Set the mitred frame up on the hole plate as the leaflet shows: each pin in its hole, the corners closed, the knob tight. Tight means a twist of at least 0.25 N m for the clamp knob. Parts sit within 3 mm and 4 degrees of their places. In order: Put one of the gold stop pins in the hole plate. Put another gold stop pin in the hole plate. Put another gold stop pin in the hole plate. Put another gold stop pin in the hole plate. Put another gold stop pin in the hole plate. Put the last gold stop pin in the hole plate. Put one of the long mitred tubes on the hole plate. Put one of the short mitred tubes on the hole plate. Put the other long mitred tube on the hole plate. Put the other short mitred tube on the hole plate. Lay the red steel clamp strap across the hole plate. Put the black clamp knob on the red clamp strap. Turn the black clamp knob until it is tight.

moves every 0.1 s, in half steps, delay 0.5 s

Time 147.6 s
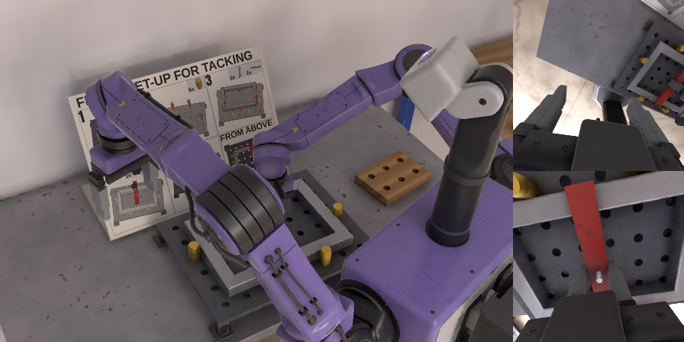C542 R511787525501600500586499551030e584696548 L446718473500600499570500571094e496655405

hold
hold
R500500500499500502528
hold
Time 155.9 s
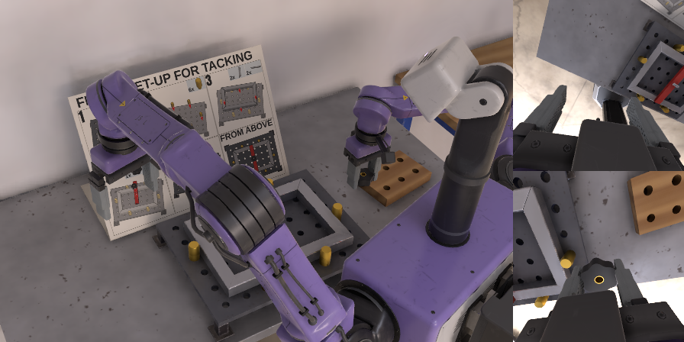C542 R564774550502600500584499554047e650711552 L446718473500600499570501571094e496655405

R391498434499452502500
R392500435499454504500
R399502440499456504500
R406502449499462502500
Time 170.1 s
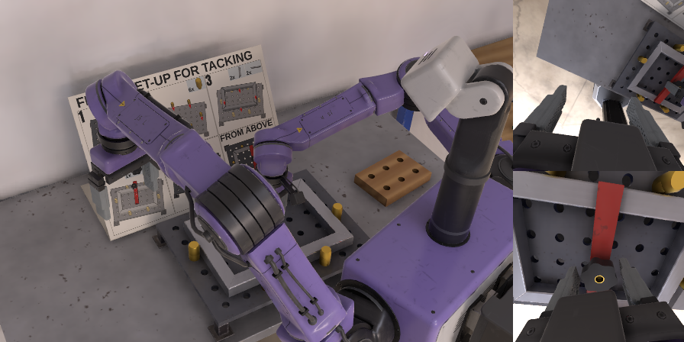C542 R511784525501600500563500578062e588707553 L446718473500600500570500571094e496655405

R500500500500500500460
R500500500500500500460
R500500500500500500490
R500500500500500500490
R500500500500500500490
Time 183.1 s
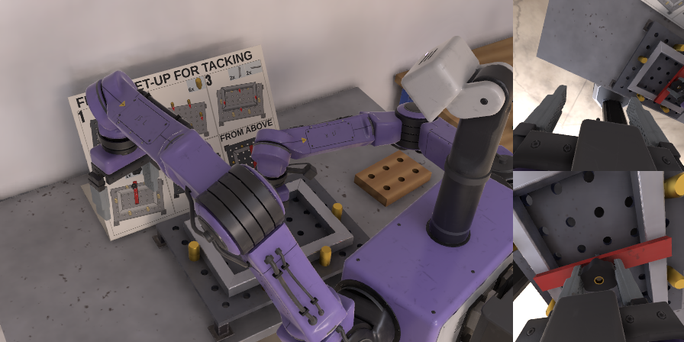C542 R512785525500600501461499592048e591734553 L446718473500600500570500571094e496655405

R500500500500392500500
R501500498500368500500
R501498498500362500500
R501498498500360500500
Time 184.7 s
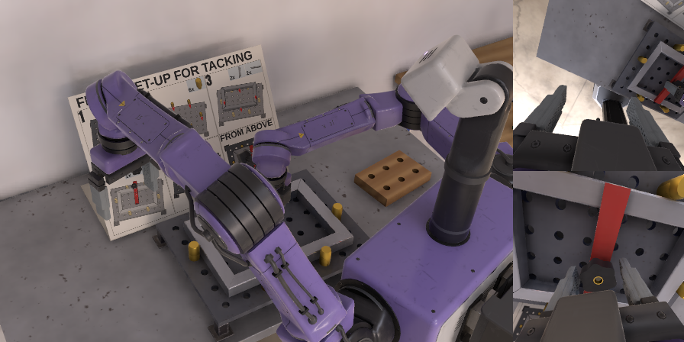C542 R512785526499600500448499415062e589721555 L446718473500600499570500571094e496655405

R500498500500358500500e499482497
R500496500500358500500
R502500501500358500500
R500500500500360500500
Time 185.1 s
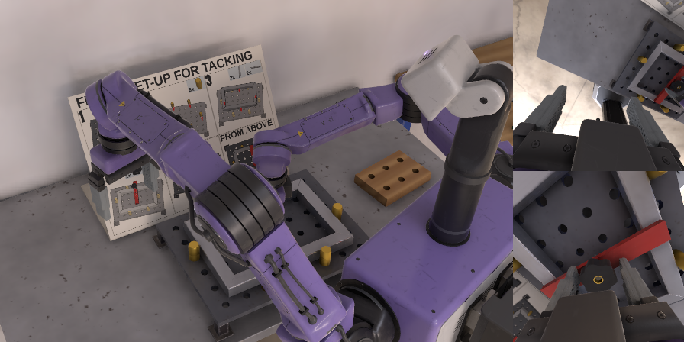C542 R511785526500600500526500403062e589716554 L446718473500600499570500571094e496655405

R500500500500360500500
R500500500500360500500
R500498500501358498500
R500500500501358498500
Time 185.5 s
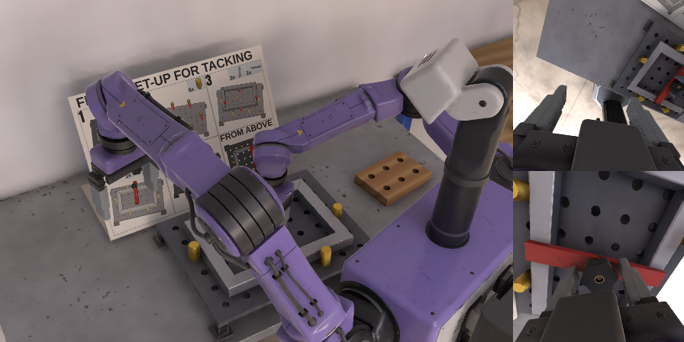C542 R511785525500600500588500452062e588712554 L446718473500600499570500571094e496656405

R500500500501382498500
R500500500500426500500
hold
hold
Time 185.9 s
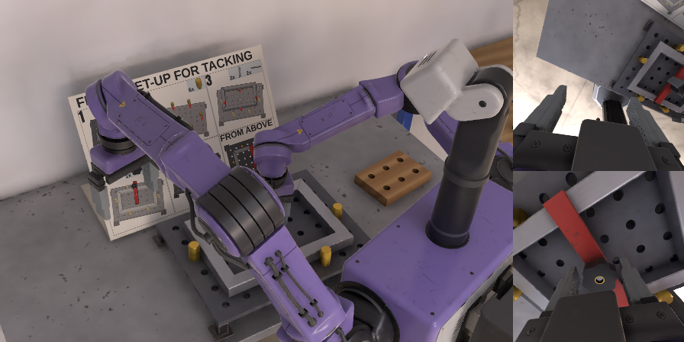C542 R511785525500600500596500529062e588709553 L446718473500600500570500571094e496656405

R500500500500498500500
hold
R500500500
R500500500500500500460
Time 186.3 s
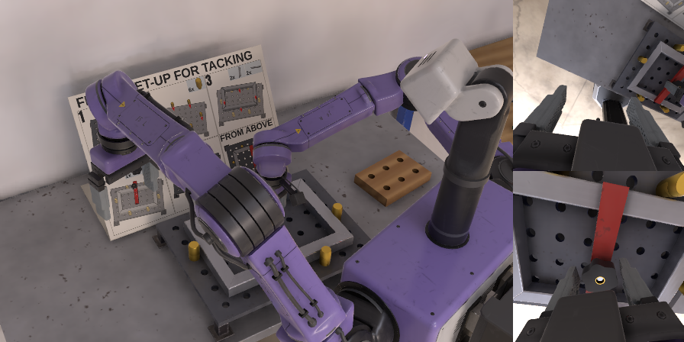C542 R511785525501600500561499579062e587706552 L446718473500600500570500571094e496656405

R502500501500500500460
R502500501500500500460
R501500498500500500490
R501500498500500500490
R501500498500500500490
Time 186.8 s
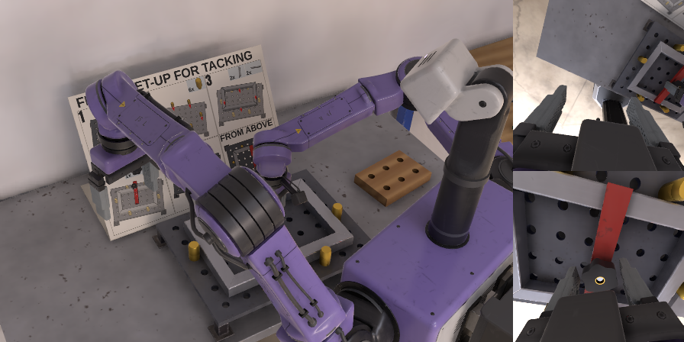C542 R511785525501600500560499580062e587706552 L446718473500600500570500571094e496656405

hold
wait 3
R499500497500546500500e500514504
R499498497500590500500
R499498497500626500500
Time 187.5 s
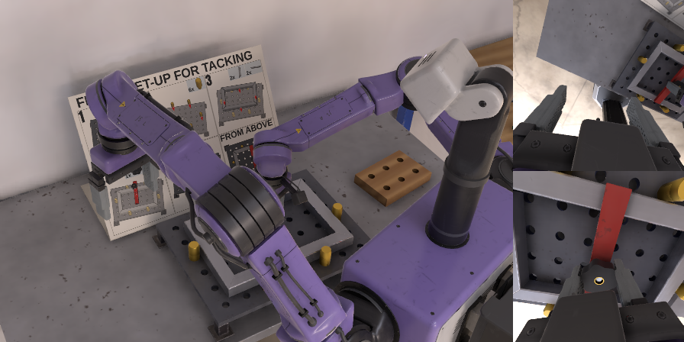C542 R511785525501600501560499580047e587706552 L446718473500600499570500571094e496656405

R499498497500638500500
R499498497500642500500
R499498497499642502500
R499498497499642502500
R497498497499642502500
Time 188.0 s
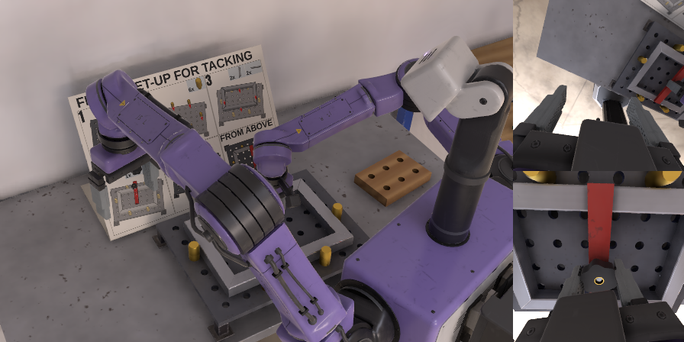C542 R511785525501600500580499561047e587707553 L446718473500600499570501571094e496655405

R497498497499644502500e507524505
R497498497499644502500
R496498499499644502500
R496498499499642502500
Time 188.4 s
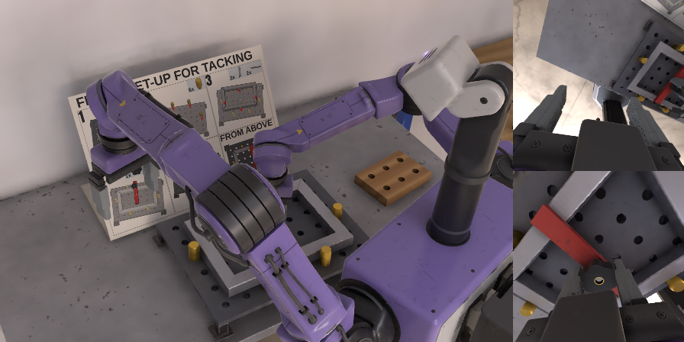C542 R511785526501600500599499486047e588710554 L446718473500600499570501571094e496655405

R496498499500642500500
R496500499500642500500e501530503
R496500499502642501500
R496500499502644501500
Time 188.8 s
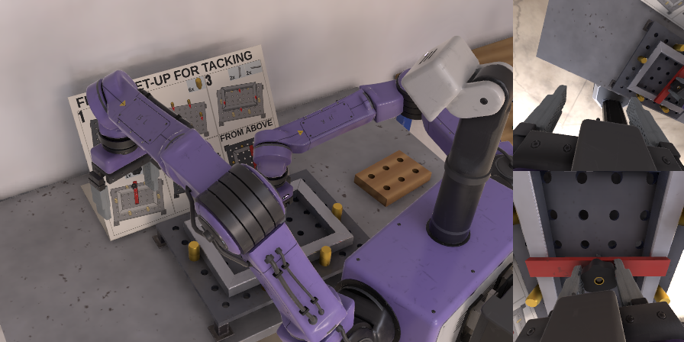C542 R511785526500600499558499418047e589713554 L446718473500600499570501571094e496655405

R496500500502644501500
R497500501502644501500
R497500501500642500500
R497500501500642500500e501532498
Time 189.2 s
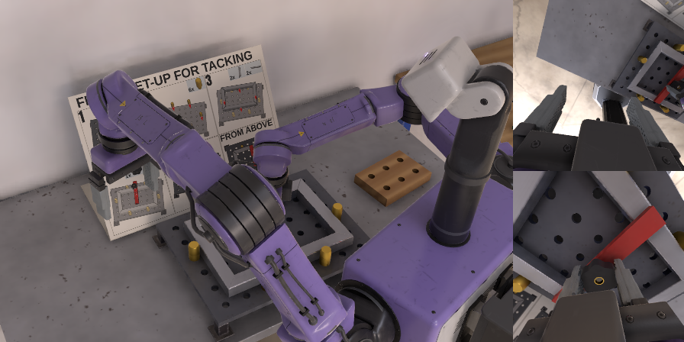C542 R512785526500600499482499402047e589717555 L446718473500600499570501571094e496655405

R497500501500642500500
R497500501500644500500
R497500501500644500500
R499500502500644500500
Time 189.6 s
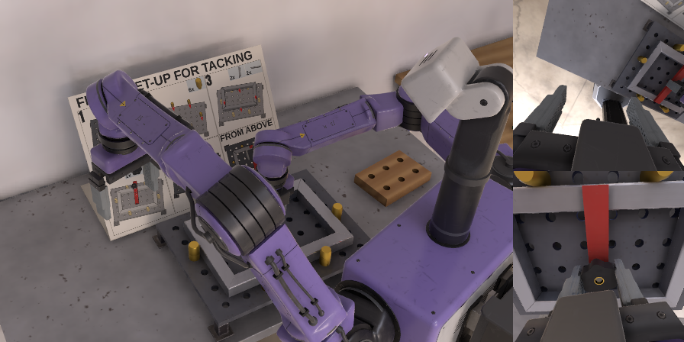C542 R512786526499600500416499445047e590722555 L446718473500600500570500571094e496656405

R499500502500642500500e500536494
R501500503500634500500
R501500503500596500500
R501500503500554500500
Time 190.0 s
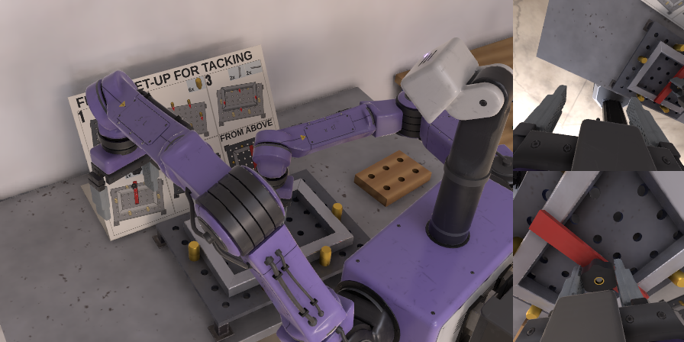C542 R512786525499600501403499522047e590727555 L446718473500600500570500571094e496656405

hold
hold
hold
hold
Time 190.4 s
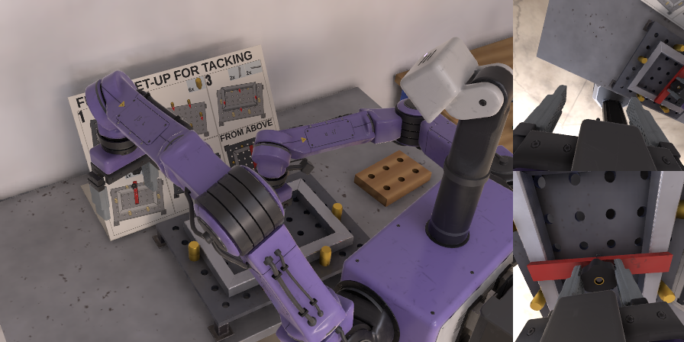C542 R512786525500600501447499585047e591732554 L446718473500600500570500571094e496656405

R502500501500498500515
hold
hold
hold
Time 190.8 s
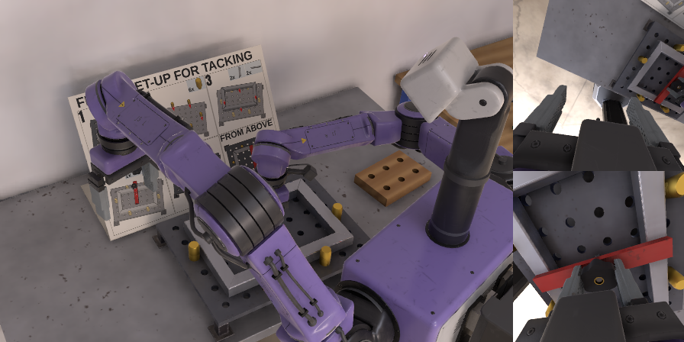C542 R512786525500600501461499592047e591734553 L446718472500600500570500571094e496655405

R500500500500476500500
R498500499500434500500
R498500499500392500500
R499498497500368500500
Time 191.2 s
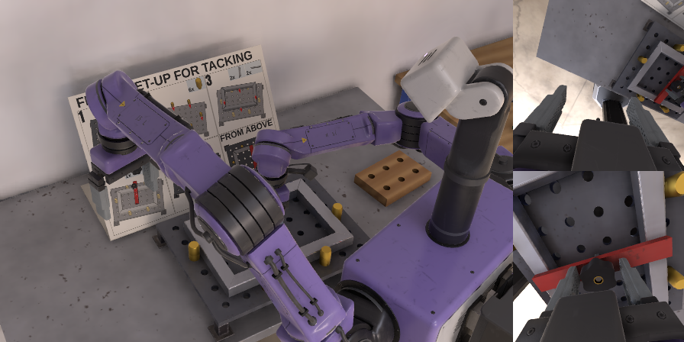C542 R512786525500600501461499592062e591734554 L446718473500600499570500571094e496655405

R499498497500360500500
R501498498500360500500
R500498500500360500500e495470502
R500498500500360500500
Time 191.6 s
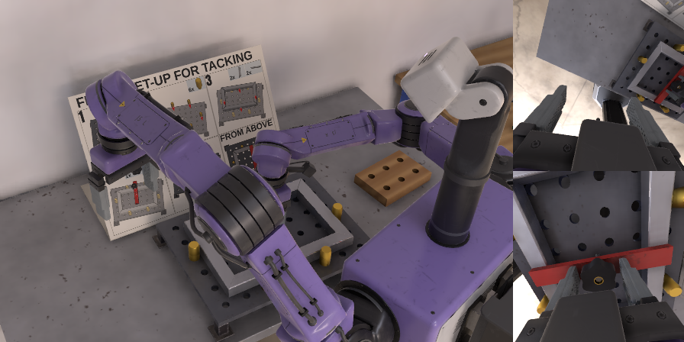C542 R512786525500600501443499582062e591733554 L446718473500600500570500571094e496655405

R500500500500360500500
R500500500500358500500
R500500500500358500500
R500500500500358500500
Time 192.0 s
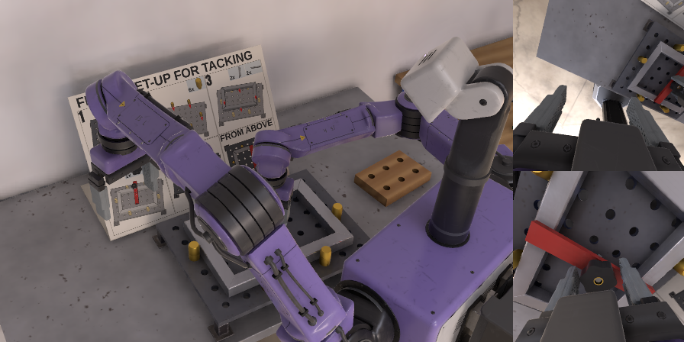C542 R512786525499600501402499518062e590727554 L446718473500600499570500571094e496655405

R499500502500360500500
R499500502500360500500e498478499
R499500502500360500500
R500500500500358500500
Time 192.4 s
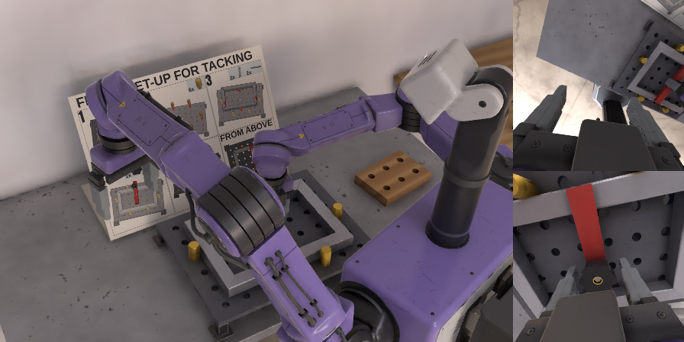C542 R512786526499600500419499442062e590723555 L446718473500600500570500571094e496656405

R500500500500358500500
R500498500500358500500
R500498500500360500500
R500498500500360500500
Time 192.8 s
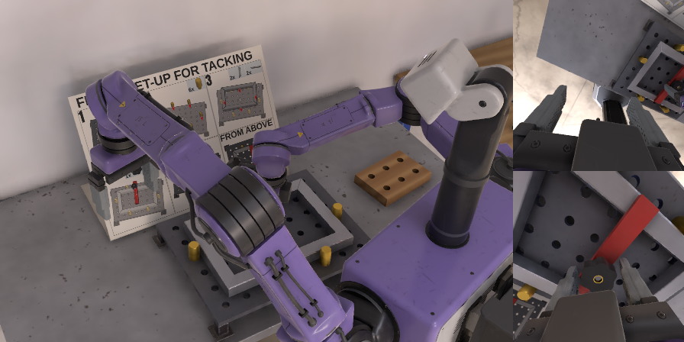C542 R511786526499600500486500401062e589718554 L446718473500600499570500571094e496656405

R500500500500360500500e499484497
R500500500500358500500
R500500500500358500500
R500498500500358500500
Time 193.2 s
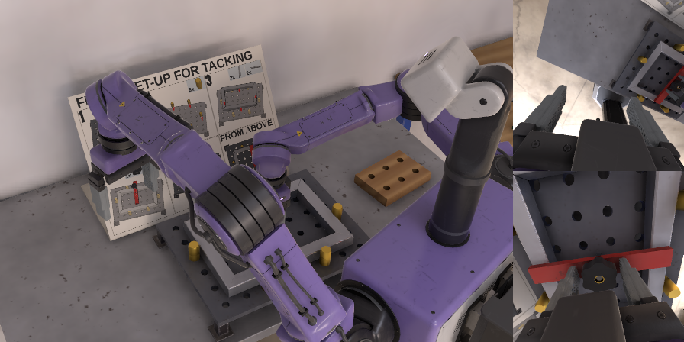C542 R511786526500600499562500421062e588714554 L446718473500600499570500571094e496655405

R501500498500358500500
R501498498500360500500
R501500498501384498500
R500498500501426498500
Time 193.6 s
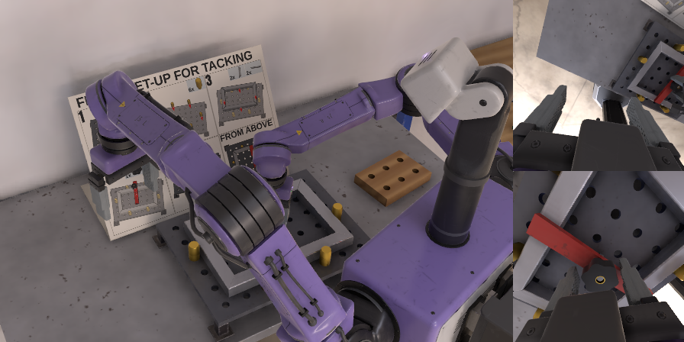C542 R511786525500600500599500490062e588711553 L446718473500600500570500571094e496656405

hold
R499500502500490500500
hold
hold
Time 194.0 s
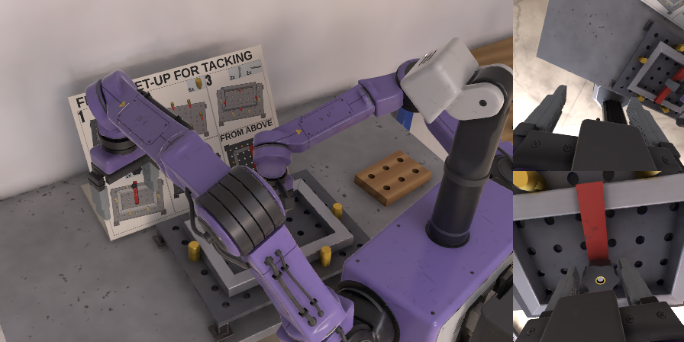C542 R511786525500600500576500565062e587707553 L446718473500600500570500571094e496656405

R500500500500500500460
R500500500500500500460
R499500497500500500460
R499500497500500500490
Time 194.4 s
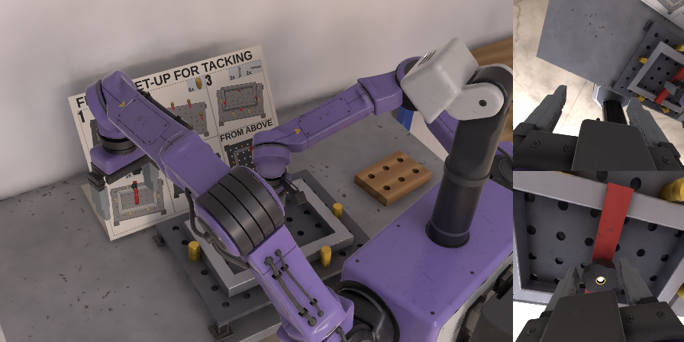C542 R511785525501600500560499580062e587706552 L446718473500600500570500571094e496656405

R499500497500500500490
R499500497500500500490
hold
hold
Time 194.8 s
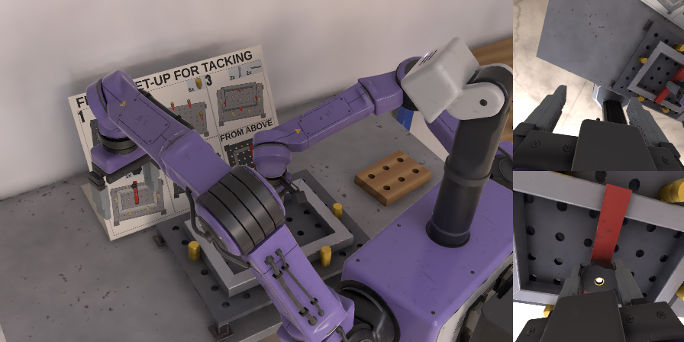C542 R511786525501600501560499580047e587706552 L446718473500600499570501571094e496656405

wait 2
R499500497500540500500
R499500497500580500500e502518505
R499502497500614500500
R499502497499624502500
R499502497499626502500
R499500497499628502500
R498500495499628502500
R498500495499628502500
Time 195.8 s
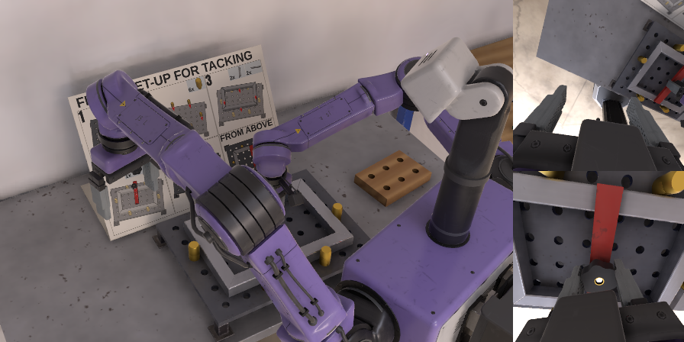C542 R511786525501600500572499569047e587707552 L446718473500600499570501571094e496656405

R495500496499628502500
R495500496499628502500
R495500496499628502500
R493500495500628500500e503528503
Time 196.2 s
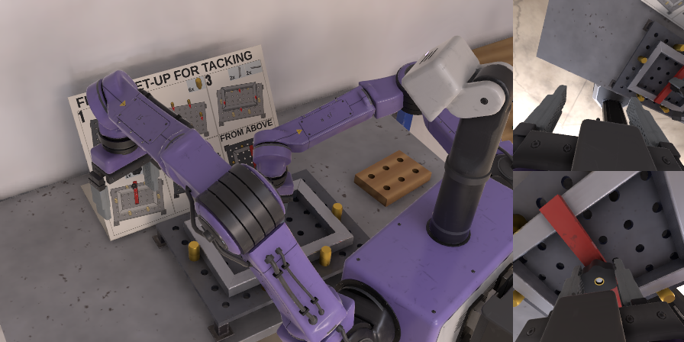C542 R511786526501600500600499506047e588710553 L446718473500600499570501571094e496655405

R493500497500626500500e503528503
R493498497500626500500 Le502500501
R493500497502628501500
R492500499502622501500
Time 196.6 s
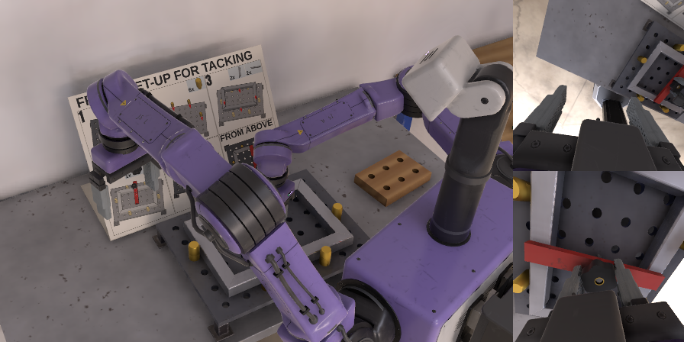C542 R511786526500600499579499438047e588712554 L446718473500600499570501571094e496655405

R492500499502588501500
R492500499502548501500
hold
hold
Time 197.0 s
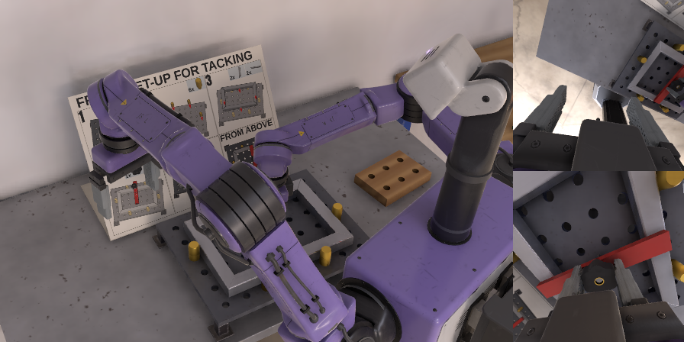C542 R512786526500600499519499402047e589716554 L446718473500600499570501571094e496654405

R493500501
hold
R493500501502522501500
R493500501502558501500
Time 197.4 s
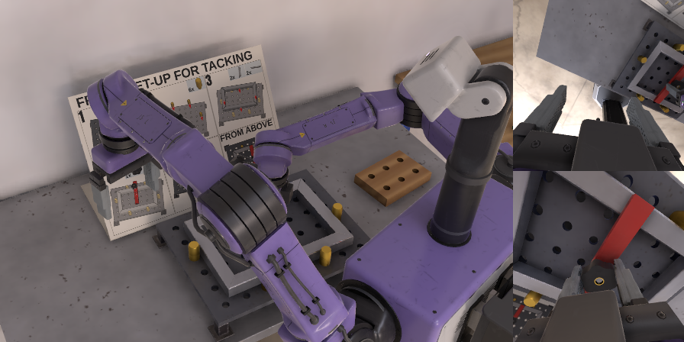C542 R512786526499600499465499406047e589720555 L446718473500600499570501571094e496655405

R493500501502574501500
R495500502502556501500
hold
hold
hold
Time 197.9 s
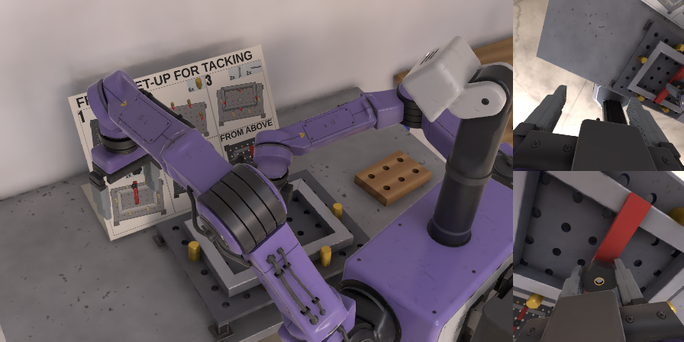C542 R512786526499600499462499408047e590720555 L446718473500600500570501571094e496655405

hold
R495500502502540501500
R495500502502572501500
R495500502502572501500
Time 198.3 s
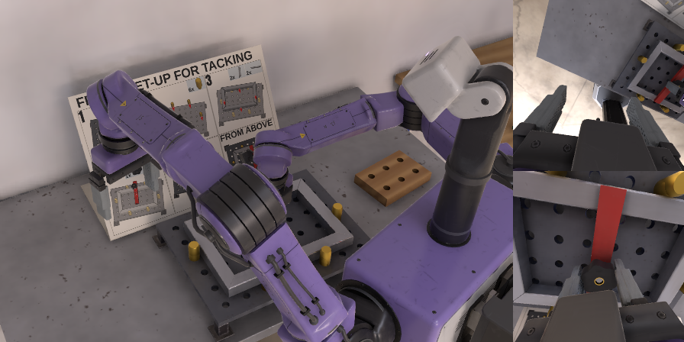C542 R512786526499600499435499424047e590721555 L446718473500600500570501571094e496655405

hold
R495500502502518501500
hold
hold
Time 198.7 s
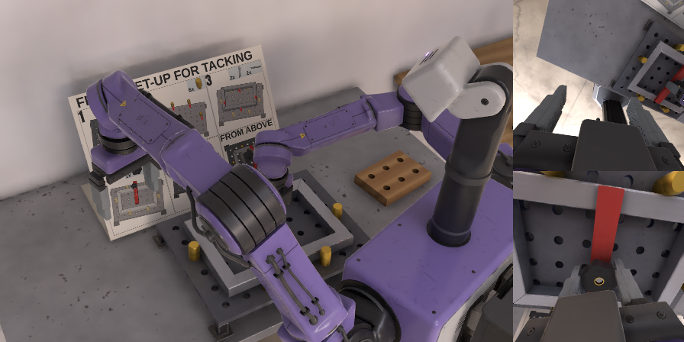C542 R512786526499600500431499427047e590722555 L446718473500600500570501571094e496655405

hold
R497500503500538500500
R496500505500572500500
R496500505500572500500
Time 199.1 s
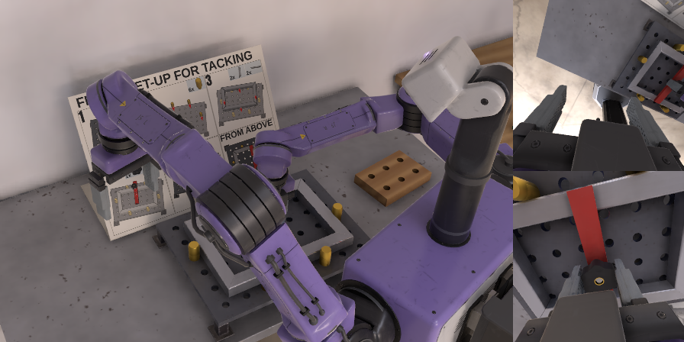C542 R512786525499600500412499452047e590723555 L446718473500600500570500571094e496655405

hold
hold
hold
hold
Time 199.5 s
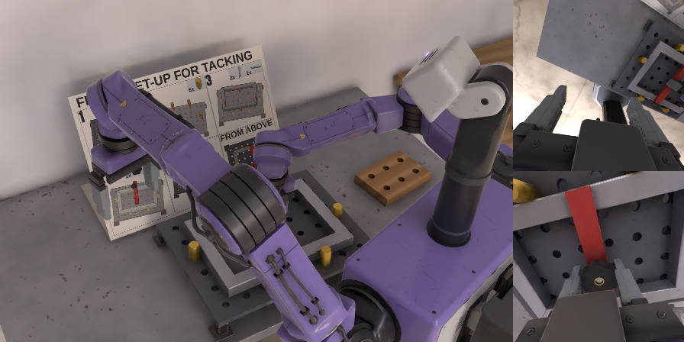C542 R512786525499600500410499456047e590724555 L446718473500600500570501571094e496655405

R497502503500540500500
R496502505500572500500
R496502505500572500500
R499502504500546500500
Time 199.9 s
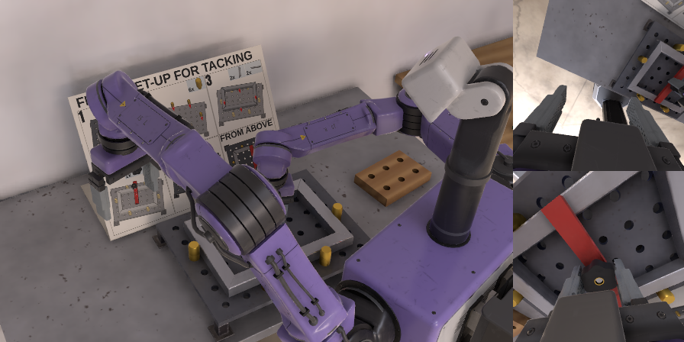C542 R512786525499600500401499484047e590725555 L446718472500600500570500571094e496655405

hold
hold
hold
hold
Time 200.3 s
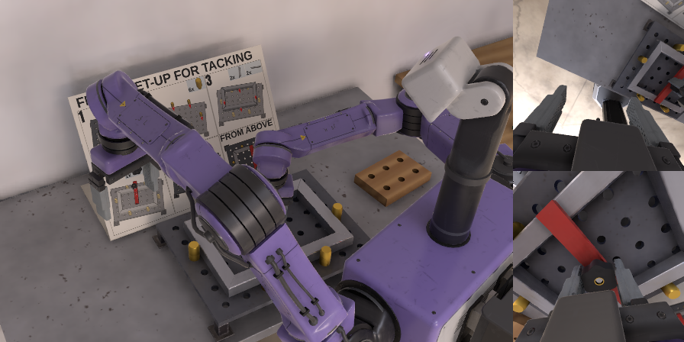C542 R512786525499600500400499500047e590726555 L446718472500600500570500571094e496655405

R499502504500528500500
R499500504500546500500
R499500504500548500500
hold
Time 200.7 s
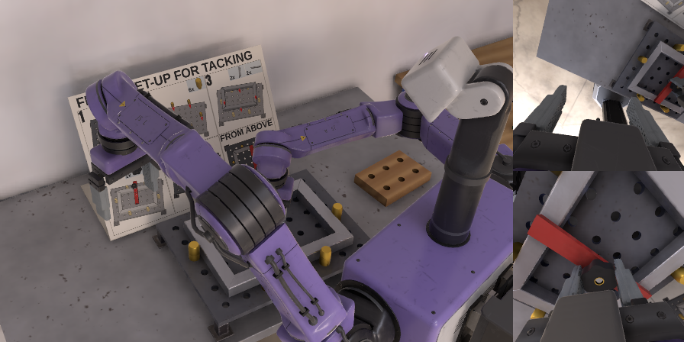C542 R512786525499600500402499518047e590727554 L446718472500600500570500571094e496655405

R499500502
hold
hold
R499500502500504500519
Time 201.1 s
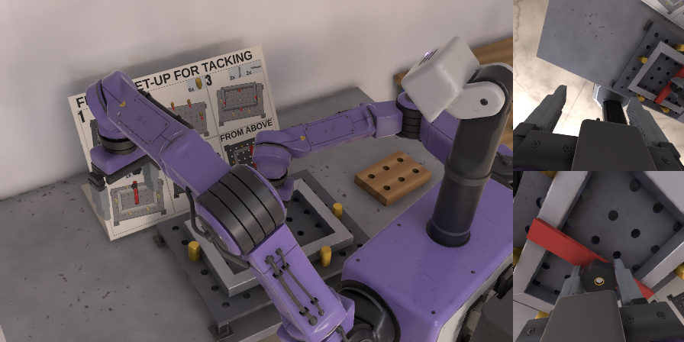C542 R512786525499600501404499527047e590728554 L446718472500600500570500571094e496655405

hold
hold
hold
hold
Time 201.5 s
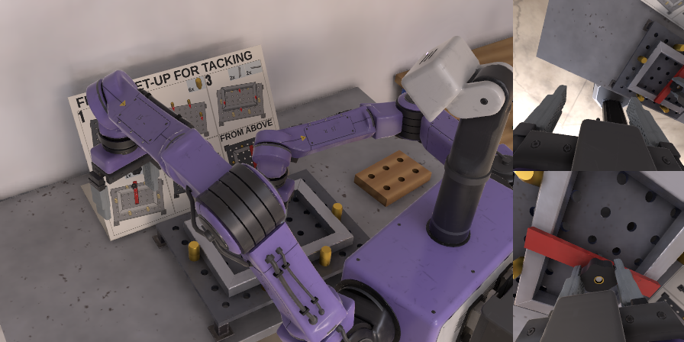C542 R512786525500600501408499538047e590728554 L446718473500600500570500571094e496655406

hold
R500490500
R501478498
R501462498
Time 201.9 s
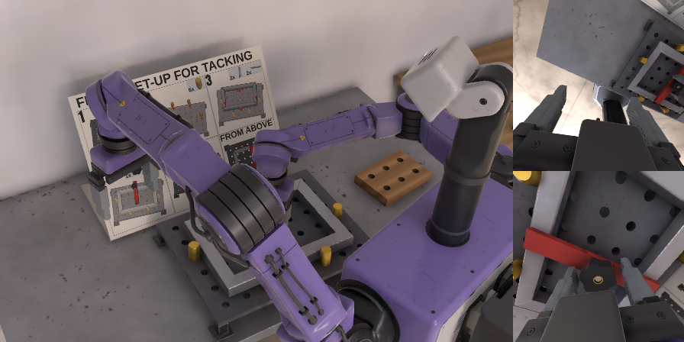C542 R512786526500600501408499539066e591728554 L446718473500600499570500571094e496655405

R501450496
R505434498
R510422502500500500528
R527414513500496500500
R546414525500490500500
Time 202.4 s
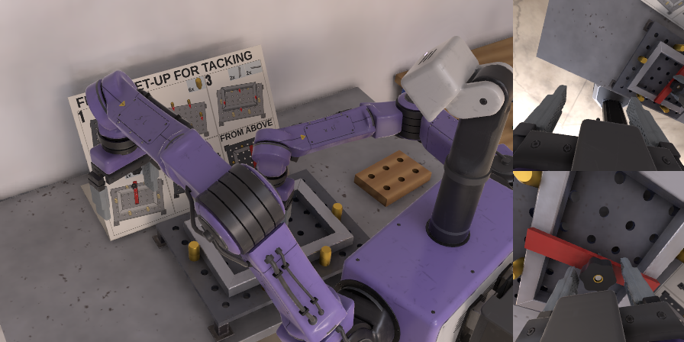C542 R512785526500600501408499540066e591728554 L446718473500600499570500571094e496655405

R571424537500486500500
R588436548501484498500
R603454554501482498500
R611466557501482498500
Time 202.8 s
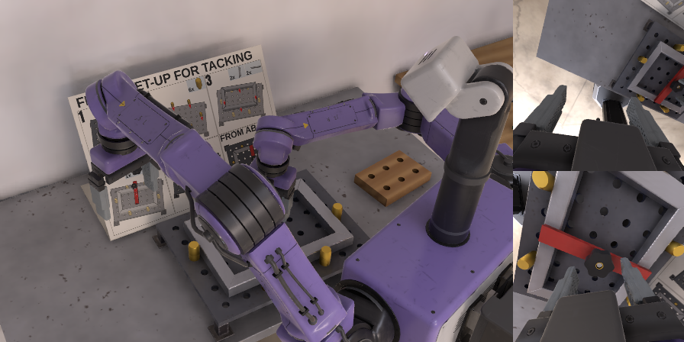C542 R513775525499600501408499540068e591723555 L446718473500600499570500571094e496655405

R613470556501482498500
R613470556499482497500e624490498
R613468556499482497500e618494489
R613470556499484497500
